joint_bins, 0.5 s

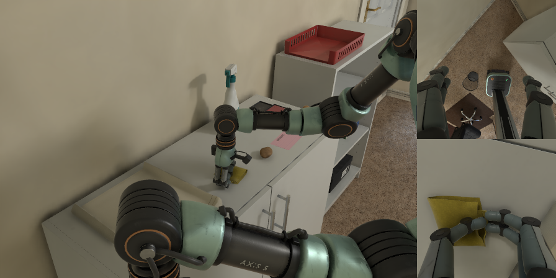R joints 12 27 80 24 -94 -64, 471 -433 3, -3 -5 -100, 51 86 -5, 0, tips 0 -9 130, 12 6 131, -12 5 131. L joints 57 0 59 0 -116 90, 657 237 247, 0 0 -100, 0 -100 0, 126, tips 0 75 145, 12 -74 147, -12 -74 147. Torso joints 871. Camera 624 555 778, -8 -85 -52, -99 10 0

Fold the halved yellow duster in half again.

128 129 128 129 128 128 0 128 131 127 128 124 127 128 124 127 128 128 128 128 128 128 255 128 128 128 128 128 128 128 128 128 128
